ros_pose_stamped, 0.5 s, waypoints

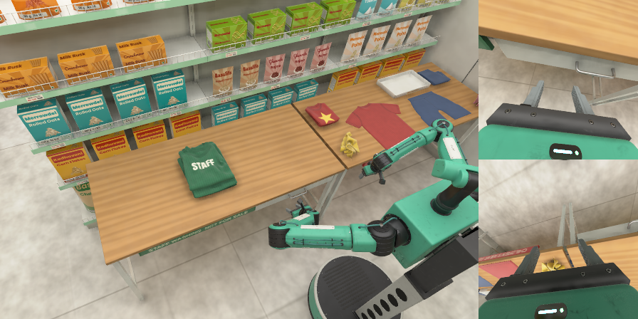R 458 -145 964, 23 -18 -95, 18 97 -14, 80. L 531 284 774, 75 0 -66, 0 -100 0, 58. Base. Camera -139 1034 2359, 56 -30 -77, -43 -90 4
right_pose: {position: {x: 0.4580, y: -0.1451, z: 0.9640}, orientation: {x: 0.081, y: 0.985, z: -0.082, w: 0.126}}
right_gripper: {position: 0.0802}
left_pose: {position: {x: 0.5313, y: 0.2835, z: 0.7742}, orientation: {x: 0.912, y: -0.001, z: 0.411, w: 0.000}}
left_gripper: {position: 0.0580}
base: {forward: 0.0000, left: 0.0000, turn_left: 0.000}

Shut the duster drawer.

right_pose: {position: {x: 0.4581, y: -0.1451, z: 0.9638}, orientation: {x: 0.082, y: 0.985, z: -0.079, w: 0.128}}
right_gripper: {position: 0.0882}
left_pose: {position: {x: 0.4860, y: 0.2928, z: 0.8458}, orientation: {x: 0.956, y: -0.001, z: 0.295, w: 0.000}}
left_gripper: {position: 0.0811}
